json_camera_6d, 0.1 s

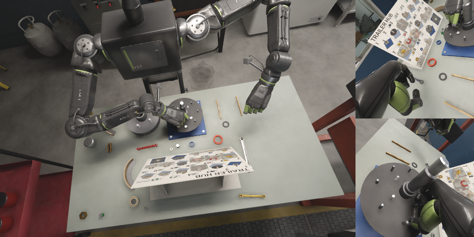R 4 10 917, 12 38 92, 98 12 -18, 7, tips 15 31 106, 18 63 107, 7 44 70, -10 40 62, -22 39 56. L 313 -48 801, 12 40 91, 54 -80 28, 8, tips 18 -30 106, 18 -63 108, 7 -43 74, -10 -40 66, -22 -39 60. Base. Camera 1761, -11 -40 -91
{"right": {"position": [0.004, 0.010, 0.917], "rotation": [0.178, -0.919, 0.352, 0.976, 0.120, -0.180], "gripper": 0.007, "thumb": [0.015, 0.031, 0.106], "index": [0.018, 0.063, 0.107], "middle": [0.007, 0.044, 0.070], "ring": [-0.010, 0.040, 0.062], "little": [-0.022, 0.039, 0.056]}, "left": {"position": [0.313, -0.048, 0.801], "rotation": [-0.835, -0.454, 0.310, 0.536, -0.796, 0.280], "gripper": 0.008, "thumb": [0.018, -0.030, 0.106], "index": [0.018, -0.063, 0.108], "middle": [0.007, -0.043, 0.074], "ring": [-0.010, -0.040, 0.066], "little": [-0.022, -0.039, 0.060]}, "base": [0.000, 0.000, 0.000]}

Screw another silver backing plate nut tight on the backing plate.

{"right": {"position": [0.004, 0.012, 0.915], "rotation": [-0.004, -0.928, 0.373, 0.991, -0.054, -0.125], "gripper": 0.000, "thumb": [0.018, 0.042, 0.101], "index": [0.020, 0.054, 0.103], "middle": [0.007, 0.044, 0.072], "ring": [-0.010, 0.041, 0.064], "little": [-0.021, 0.039, 0.057]}, "left": {"position": [0.313, -0.047, 0.800], "rotation": [-0.836, -0.454, 0.310, 0.536, -0.797, 0.279], "gripper": 0.007, "thumb": [0.018, -0.031, 0.106], "index": [0.018, -0.063, 0.107], "middle": [0.007, -0.043, 0.074], "ring": [-0.010, -0.040, 0.066], "little": [-0.021, -0.039, 0.059]}, "base": [0.000, 0.000, 0.000]}
